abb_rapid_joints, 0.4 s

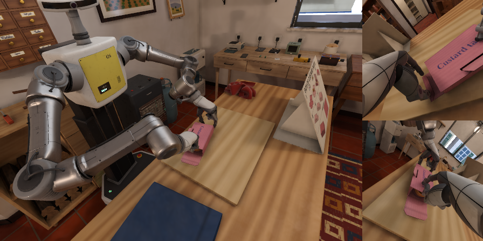R joints 44 51 -40 108 91 -62 -30, 613 -139 53, 3 17 -99, 17 97 17, 0, tips 27 85 102, 31 118 131, 5 44 70, -11 41 63. L joints 54 43 -70 119 21 -83 83, 626 87 35, 11 -1 -99, -99 6 -11, 28, tips 13 -20 134, 16 -81 135, 6 -47 80, -11 -44 72. Torso joints 732. Base. Camera 824 -561 581, -38 70 -61, 90 42 -8
T_ROB_R: MoveAbsJ [44.3,51.0,-39.5,107.7,91.1,-61.9,-30.2], vmax, fine, tool0;
T_ROB_R: g_MoveTo 0.0;
T_ROB_R: Set_thumb [27.1,85.2,102.4];
T_ROB_R: Set_index [31.3,118.4,130.9];
T_ROB_R: Set_middle [5.4,43.8,70.2];
T_ROB_R: Set_ring [-10.7,40.6,63.0];
T_ROB_L: MoveAbsJ [54.0,43.3,-70.0,119.3,21.4,-82.7,83.0], vmax, fine, tool0;
T_ROB_L: g_MoveTo 27.8;
T_ROB_L: Set_thumb [13.5,-19.5,134.1];
T_ROB_L: Set_index [16.3,-80.6,135.4];
T_ROB_L: Set_middle [6.3,-46.5,80.1];
T_ROB_L: Set_ring [-10.8,-43.7,71.6];
Set_torso [731.8];
Set_base [0.0,0.0,0.0];

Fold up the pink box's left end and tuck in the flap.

T_ROB_R: MoveAbsJ [44.9,50.9,-40.6,107.7,89.7,-62.6,-29.3], vmax, fine, tool0;
T_ROB_R: Set_thumb [27.6,85.3,102.4];
T_ROB_R: Set_index [30.6,110.1,133.7];
T_ROB_R: Set_middle [5.6,43.6,69.4];
T_ROB_R: Set_ring [-10.6,40.6,63.3];
T_ROB_L: MoveAbsJ [51.5,44.4,-71.6,122.0,9.9,-84.4,87.1], vmax, fine, tool0;
T_ROB_L: g_MoveTo 24.8;
T_ROB_L: Set_thumb [13.5,-22.6,133.9];
T_ROB_L: Set_index [16.1,-79.8,135.0];
T_ROB_L: Set_middle [6.2,-46.7,80.5];
T_ROB_L: Set_ring [-10.8,-43.7,71.7];
Set_torso [729.9];
Set_base [0.1,0.0,0.0];
